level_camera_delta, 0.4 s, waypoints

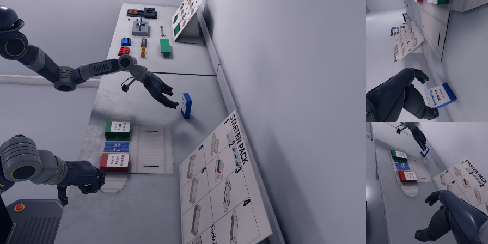R -205 653 502, 0 100 0, 72 0 70, 75, tips 16 2 125, 24 92 126, 6 91 126, -10 40 66, -21 39 60. L 25 698 1047, 85 49 21, -24 0 97, 75, tips 15 -2 125, 24 -91 126, 6 -92 125, -10 -40 66, -21 -39 59. Base. Camera 1634, 6 61 79, 99 -10 0

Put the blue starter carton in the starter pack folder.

R500500500500500500501t500500500i500499500m500500500r500500500l500500500 L506503499500499500502t500503500i500496500m500497500r500500500l501500500 B500500500
